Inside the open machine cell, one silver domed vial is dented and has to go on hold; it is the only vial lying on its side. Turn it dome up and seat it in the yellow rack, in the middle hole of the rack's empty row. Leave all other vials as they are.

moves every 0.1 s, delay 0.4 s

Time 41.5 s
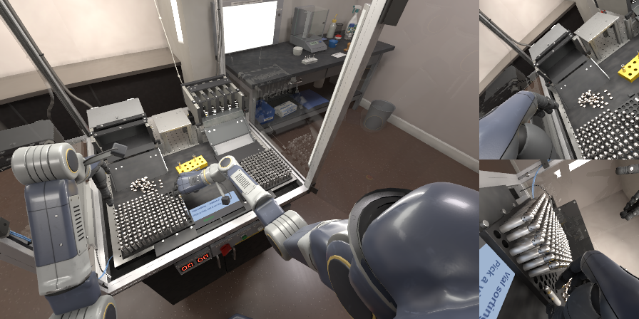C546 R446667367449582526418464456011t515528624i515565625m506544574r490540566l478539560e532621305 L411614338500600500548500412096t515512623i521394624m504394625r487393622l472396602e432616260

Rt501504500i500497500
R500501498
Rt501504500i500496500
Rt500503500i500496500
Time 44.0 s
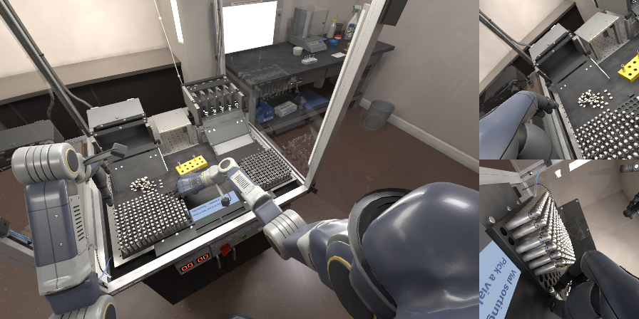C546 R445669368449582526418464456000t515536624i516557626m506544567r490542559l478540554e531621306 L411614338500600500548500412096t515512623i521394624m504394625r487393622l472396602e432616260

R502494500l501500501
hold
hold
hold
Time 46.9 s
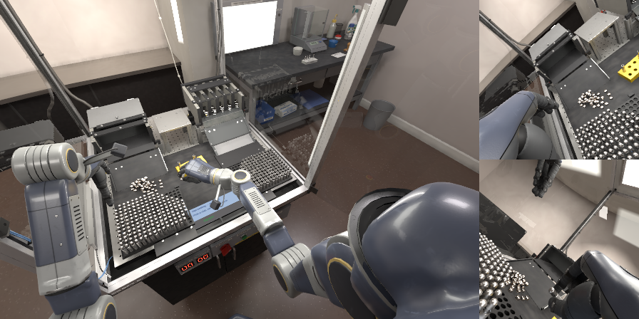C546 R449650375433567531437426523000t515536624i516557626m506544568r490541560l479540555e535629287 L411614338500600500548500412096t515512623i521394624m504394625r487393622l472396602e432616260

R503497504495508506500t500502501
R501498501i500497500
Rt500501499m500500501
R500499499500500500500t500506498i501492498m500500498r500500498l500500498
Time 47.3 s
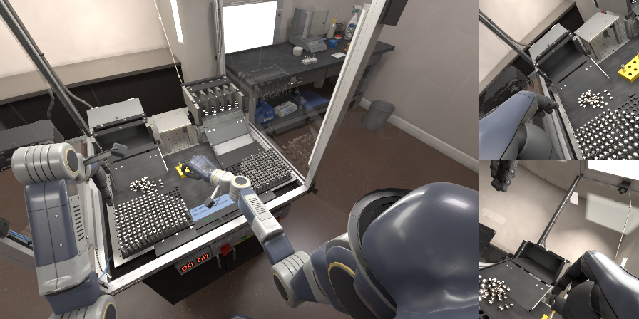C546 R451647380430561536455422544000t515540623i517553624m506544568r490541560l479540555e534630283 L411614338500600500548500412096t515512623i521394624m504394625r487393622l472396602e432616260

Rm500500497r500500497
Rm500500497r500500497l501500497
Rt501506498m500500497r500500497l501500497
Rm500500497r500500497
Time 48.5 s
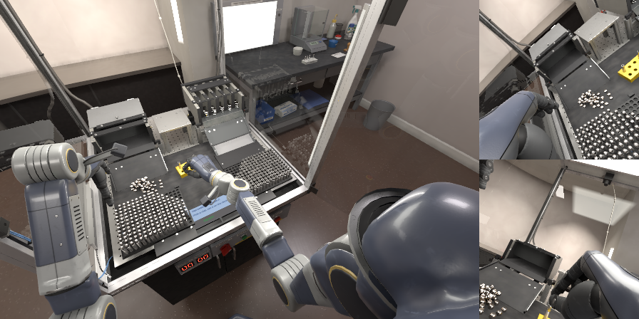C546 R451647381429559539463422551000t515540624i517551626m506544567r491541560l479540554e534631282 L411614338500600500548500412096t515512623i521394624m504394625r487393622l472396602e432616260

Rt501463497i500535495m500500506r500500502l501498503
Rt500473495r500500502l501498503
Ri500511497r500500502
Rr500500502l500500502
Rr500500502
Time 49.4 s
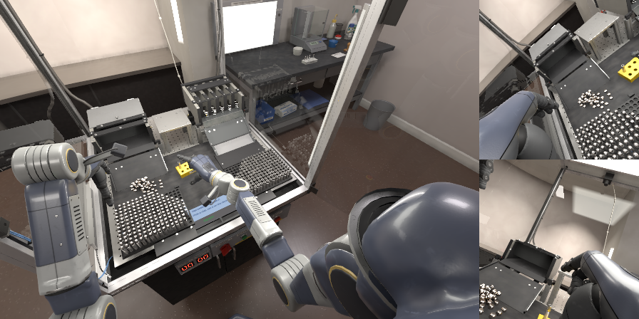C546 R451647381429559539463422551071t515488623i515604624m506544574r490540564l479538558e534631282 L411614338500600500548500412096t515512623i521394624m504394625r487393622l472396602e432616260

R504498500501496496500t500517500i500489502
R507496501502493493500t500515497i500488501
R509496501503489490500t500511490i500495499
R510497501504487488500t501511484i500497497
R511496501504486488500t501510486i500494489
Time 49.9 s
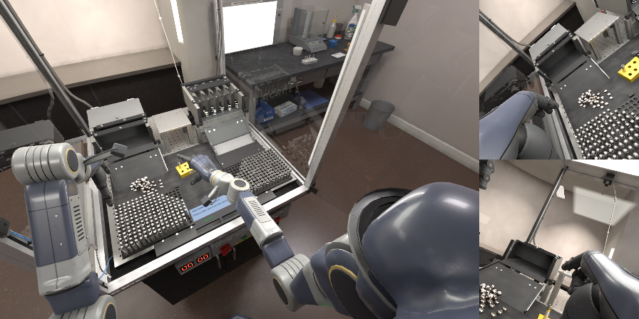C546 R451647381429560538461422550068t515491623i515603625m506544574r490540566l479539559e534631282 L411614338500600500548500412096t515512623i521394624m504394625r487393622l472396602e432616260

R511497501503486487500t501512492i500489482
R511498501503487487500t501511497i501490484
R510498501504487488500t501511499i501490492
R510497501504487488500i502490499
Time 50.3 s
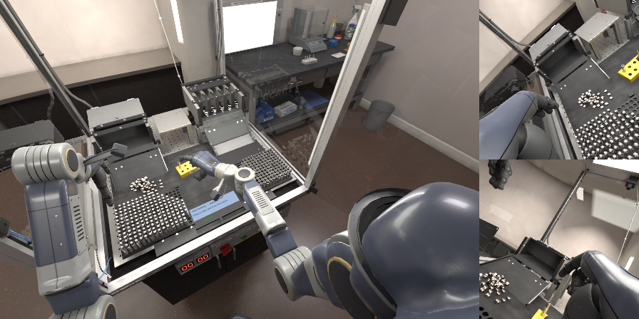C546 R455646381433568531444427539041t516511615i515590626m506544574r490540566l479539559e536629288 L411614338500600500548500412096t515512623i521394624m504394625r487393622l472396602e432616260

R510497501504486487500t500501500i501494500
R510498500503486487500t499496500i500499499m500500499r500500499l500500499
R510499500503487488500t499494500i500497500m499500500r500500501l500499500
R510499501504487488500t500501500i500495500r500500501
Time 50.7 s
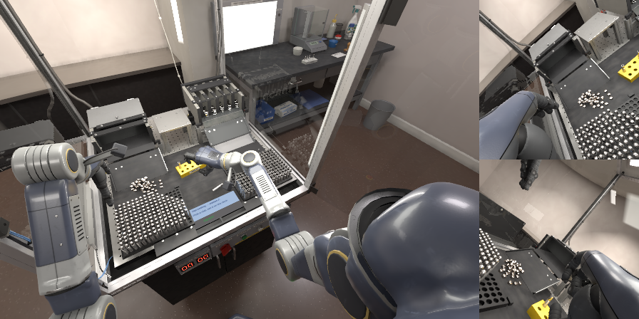C546 R460646382442578522425438522020t517525606i516576608m506544574r490540566l479539559e537626296 L411614338500600500548500412096t515512623i521394624m504394625r487393622l472396602e432616260

R509499500504487487500m500500501l500500501
R509499500504487487500t501504500
R510500500504486488500t500499500
R510500500504486488500t500501499i500497499m500500498r500500498l500501498
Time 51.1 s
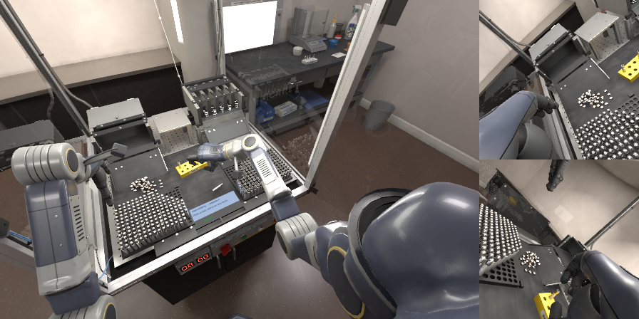C546 R465645382454587516412453502018t516524606i517570607m506544574r490540565l479539559e538621306 L411614338500600500548500412096t515512623i521394624m504394625r487393622l472396602e432616260

R509501500503487488500t500499500i500499500m500500499r500500499l501500500
R509501500503487487500t500502499i500497499m500500499r500500499l501500499
R508501499504488488500t501502501i500501501m500500501r500500501l500500501
R507501499503490490500t500502500i500499500r499500500l500500499
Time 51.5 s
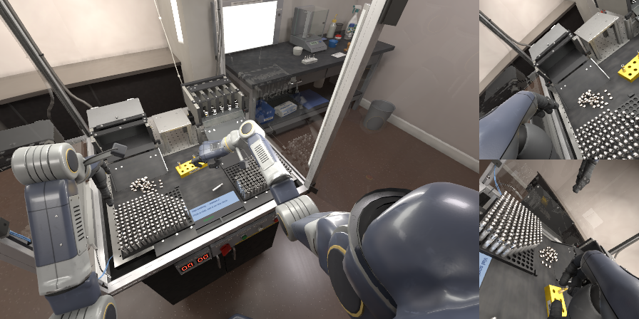C546 R470646383469594513406471481012t517527606i517565608m506544574r490540566l478539560e539615315 L411614338500600500548500412096t515512623i521394624m504394625r487393622l472396602e432616260

R506501499502492493500i500501501r500500501l500500501
R504500499502494495500i500501500
R503500499501496496500
hold
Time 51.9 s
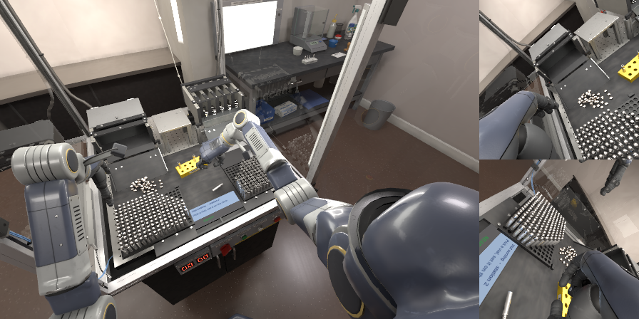C547 R472650380484598514409490460010t517528606i518563607m506543573r490540565l479539559e536612319 L409617333500600500549500413096t515512623i521394624m504394625r487393622l472396602e432620255

hold
hold
hold
R500500498 L500500499
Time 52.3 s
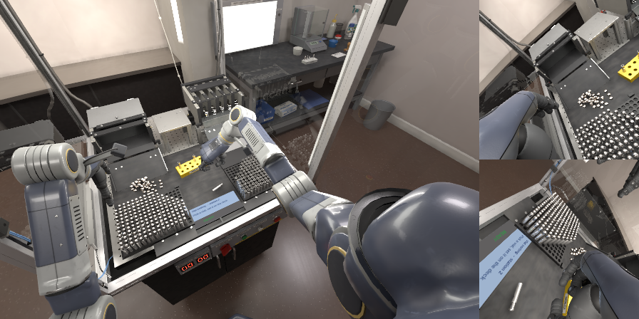C547 R475651380491599515413500451010t517529606i518565608m506543574r490540566l479539560e536609322 L409617333500600500549500413096t515512623i521394624m504394625r487393622l472396602e432620255

R500505498e501503502 L500505499e500505501
R500512499e501511502 L500513499e500513501
R500519499e499518501 L500519499e499519500
R500522499e498520500 L500522499e500521500
R500521499e499520501 L500521498e500521500
R500515499e499517502 L500515498e499518502
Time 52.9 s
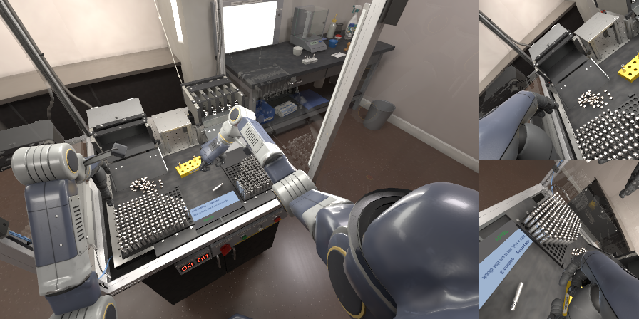C546 R477649383492599515412500452010t517529606i518565608m506544574r490540566l479539560e537606325 L411615338500600500548500412096t515512623i521394624m504394625r487393622l472396602e432617259

R500506499e499509501 L500507499
hold
hold
hold
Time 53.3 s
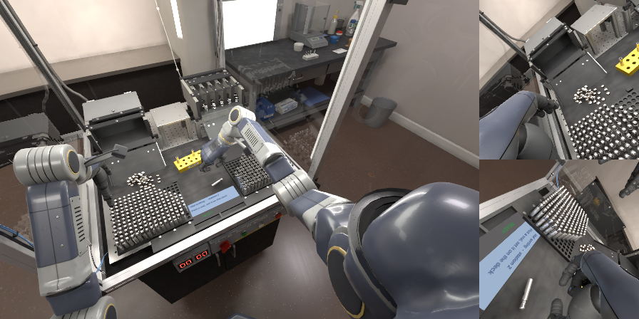C547 R473651383492599515412500452010t517529606i518565608m506544574r490540566l479539560e534608325 L407618338500600500548500412096t515512623i521394624m504394625r487393622l472396602e429619259

hold
R501500497500504500500
R502500496500508500500
R503500495500513500500
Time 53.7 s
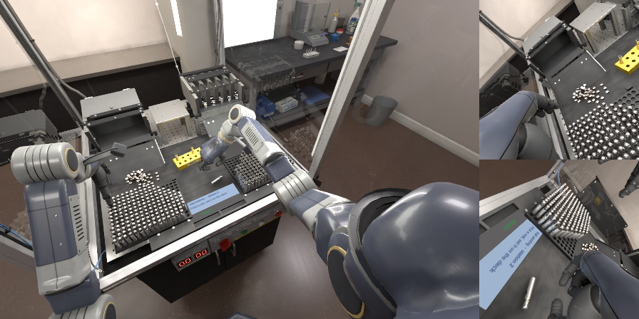C547 R474652381492599515412500452010t517529606i518565608m506544574r490540566l479539560e535609323 L408618336500600500548500412096t515512623i521394624m504394625r487393622l472396602e430620258

R503500494501517500500
R503501494501518500500
R503501494500518500500
R503502495500518500500
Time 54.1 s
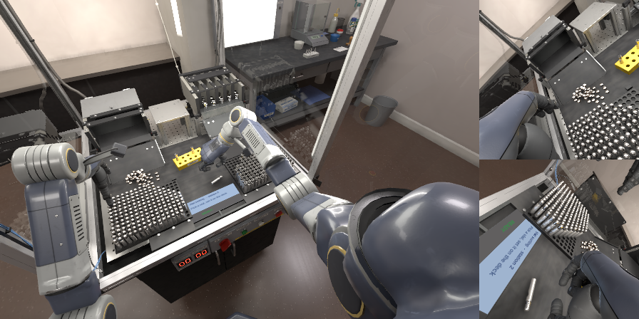C547 R475652381493599515410500457010t517529606i518565608m506544574r490540566l479539560e536611321 L408618336500600500548500412096t515512623i521394624m504394625r487393622l472396602e430621258

R502502495500518500500
R502502495500518500500
R502503495500518500500
R502503496500518500500
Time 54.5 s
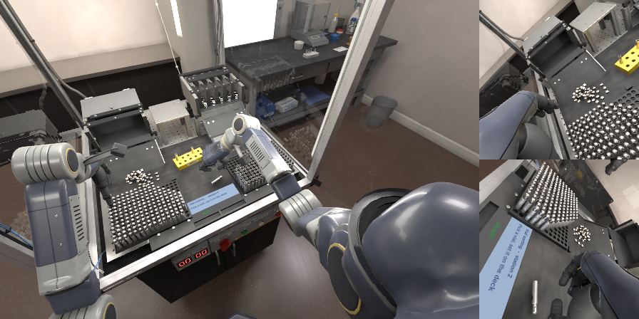C547 R479649377497599517402500483010t517529606i518565608m506544574r490540566l479539560e542616312 L411615334500600500548500412096t515512623i521394624m504394625r487393622l472396602e433617256

R501503497501518500500
R501504497501517500500
R501504496500517500500
R501504497500518500500
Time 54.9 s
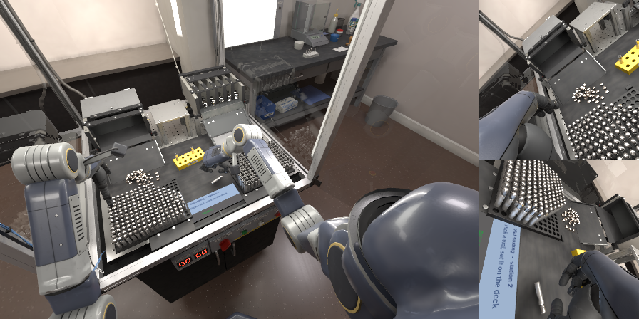C547 R480651375502599517401500510010t517529606i518565608m506544574r490540566l479539560e543622304 L411615334500600500548500412096t515512623i521394624m504394625r487393622l472396602e433617256

R500505498500518500500
R500505498500518500500
R500505498501518500500
R501505498500516499500
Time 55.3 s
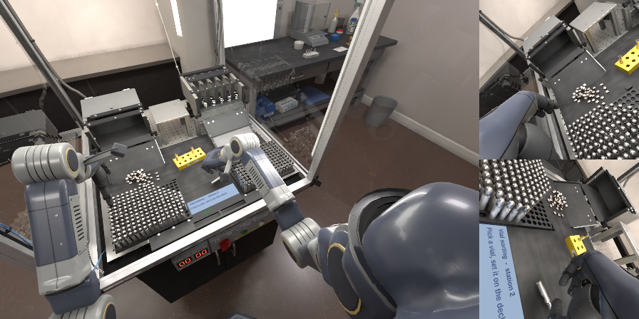C547 R481653374506599516407500537010t517529606i518565608m506544574r490540566l479539560e542625298 L411615334500600500548500412096t515512623i521394624m504394625r487393622l472396602e433617256

R500504498500512499500
R500503499500509500500
R500502499500507500500
hold
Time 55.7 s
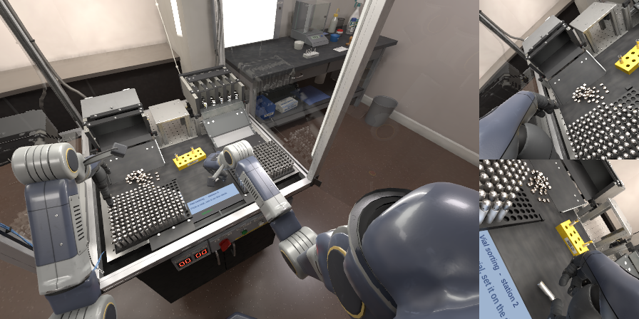C547 R481655374510599514421499561010t517529606i518565608m506544574r490540566l479539560e541628293 L411615334500600500548500412096t515512623i521394624m504394625r487393622l472396602e433617256

hold
hold
R498505502
R496511504
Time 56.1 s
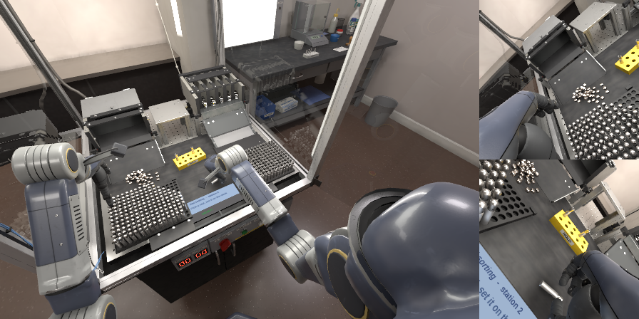C547 R481657374513599512431500573010t517529606i518565608m506544574r490540566l479539560e540628291 L411615334500600500548500412096t515512623i521394624m504394625r487393622l472396602e433617256

R497512503
R498510501
R499507500
R500505499
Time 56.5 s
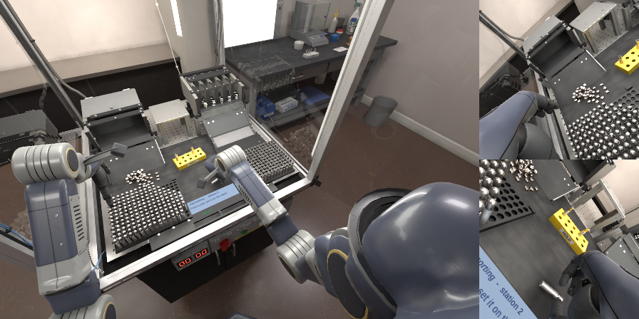C547 R481658374513599512432500573010t517529606i518565608m506544574r490540566l479539560e539628292 L411615334500600500548500412096t515512623i521394624m504394625r487393622l472396602e433617256

hold
hold
hold
R500500500
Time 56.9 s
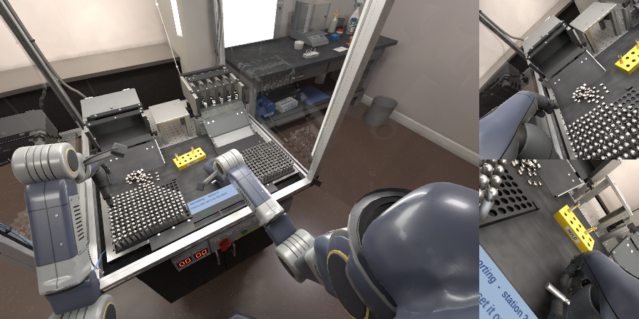C547 R480663375513599511432501573010t517529606i518565608m506544574r490540566l479539560e539628292 L411615334500600500548500412096t515512623i521394624m504394625r487393622l472396602e433617256

R500501500
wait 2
Rt500504501i500497501
Ri500496501
Rt500504500i500496500
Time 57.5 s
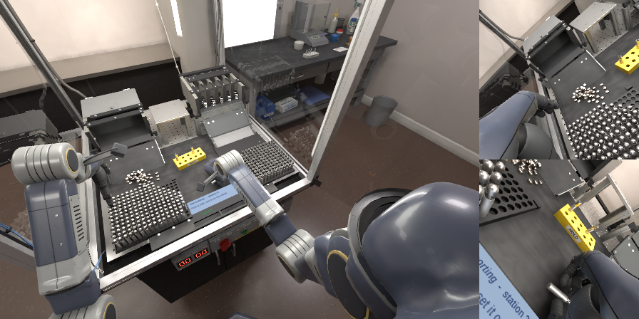C547 R480664375513599512432500573010t517529606i518564607m506544574r490540566l479539560e539628292 L411615334500600500548500412096t515512623i521394624m504394625r487393622l472396602e433617256

R501500498i500495500
Rt500502500i500495501
Rt500502500i500496501
Rt500502500i500495500
Rt500503500i500499500
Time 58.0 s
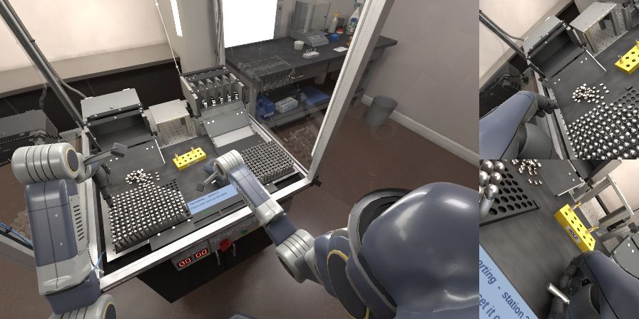C547 R480663376513599512432500573005t517533607i518561608m506543574r490540566l479539560e539628292 L411615334500600500548500412096t515512623i521394624m504394625r487393622l472396602e433617256

Rt500500499i500498499r500500499l500500499
R501500499t501502498i501497498m500500497r500500497l500500497
Rl501500497
R500499499t501503498i501496498m500500497r500500497
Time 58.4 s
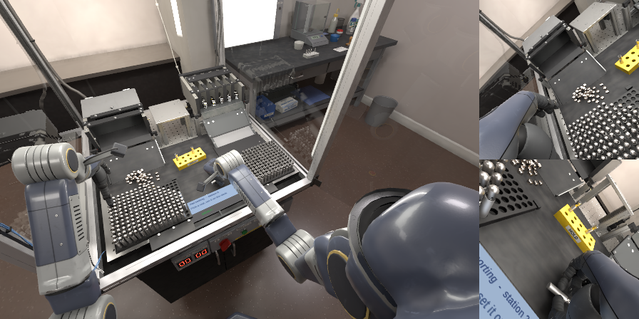C547 R480663375513599512432500573000t517535607i518556608m506543574r490540566l479539560e539628292 L411615334500600500548500412096t515512623i521394624m504394625r487393622l472396602e433617256

Ri500496499m500500497r500500497l501501498
Rm500500497r500500497l500500498
Rm500500497r500500497l500500498
Rt500504499m500500497r500500497l500500498
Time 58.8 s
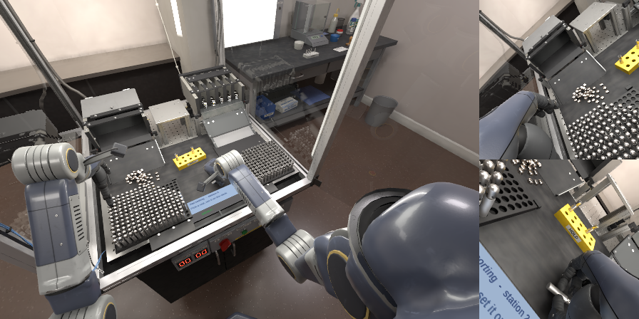C547 R480663375513599511432500573000t518535606i519556607m506544572r490540564l479539558e539628292 L411615334500600500548500412096t515512623i521394624m504394625r487393622l472396602e433617256

hold
Rm500501498r500501498l500501498
hold
hold
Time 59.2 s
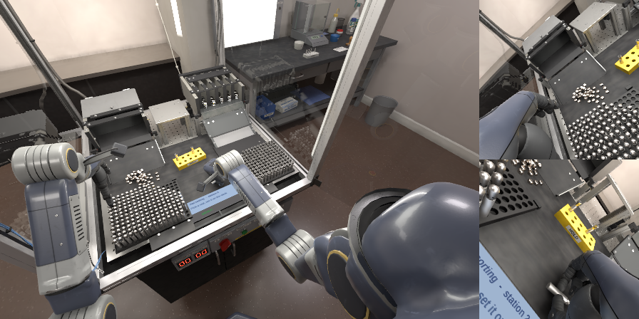C547 R480663375513599511432500573000t518535606i519555608m506544568r490540561l479540555e539628292 L411615334500600500548500412096t515512623i521394624m504394625r487393622l472396602e433617256

R500498500m500500499r499501499
R500496500
R501493499t500503498
R501490499t500502499i500498499m500500501r500500501l500500501
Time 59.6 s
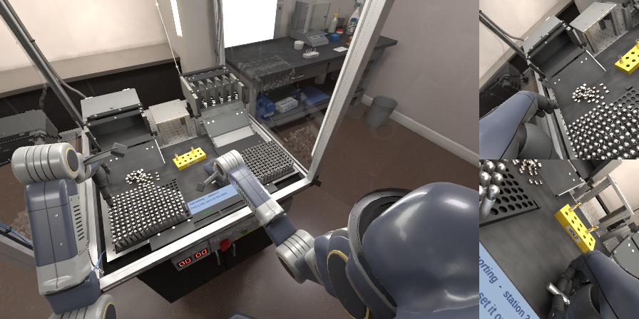C547 R480663375513599511432500573000t518535606i519555608m506545565r491541558l479541553e539628292 L411615334500600500548500412096t515512623i521394624m504394625r487393622l472396602e433617256

R500488499m500500502r500500502
R500487499m500499503l500500502
R500491499r500500502
hold
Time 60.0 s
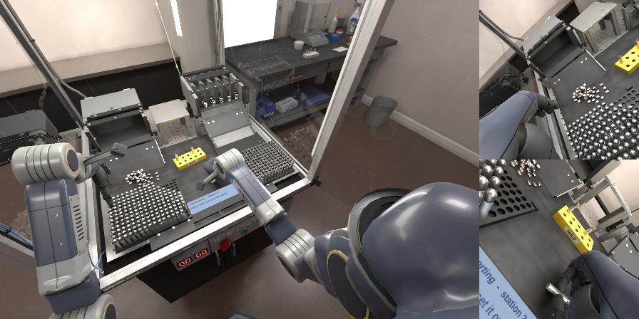C547 R480661375513599512432500573000t517535606i519555608m506544564r490542557l478541552e539628292 L411615334500600500548500412096t515512623i521394624m504394625r487393622l472396602e433617256

hold
R499500499500504500500
R498499498501508500500
R497499497501512500500
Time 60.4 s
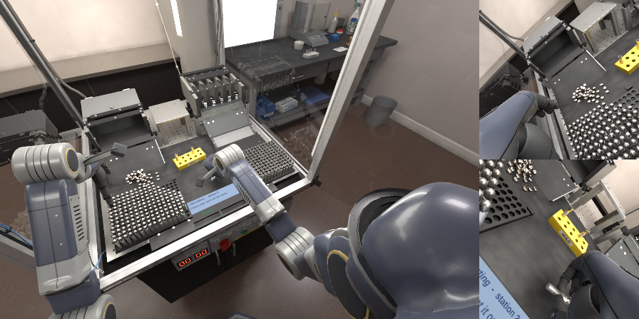C547 R480657375513598512432500573000t517535606i519555608m507543567r490541560l478541554e539627293 L411615334500600500548500412096t515512623i521394624m504394625r487393622l472396602e433617256

R496500497500516500500
R496500497500518500500
R496500497500517500500
R497500497500517500500
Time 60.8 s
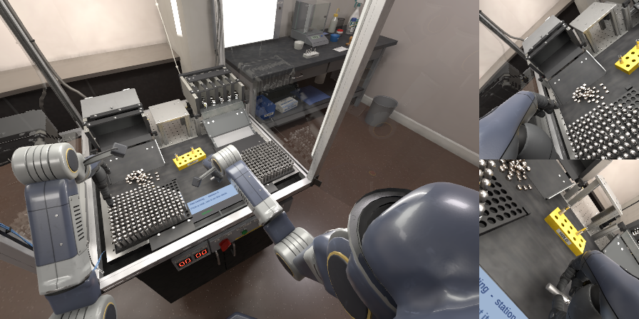C547 R479657375514598511438500579000t517535606i519555608m507543567r490541560l478541555e538627293 L411615334500600500548500412096t515512623i521394624m504394625r487393622l472396602e433617256

R497500498500517500500
R496500498500517500500
R496501498500517500500
R497501498501517500500
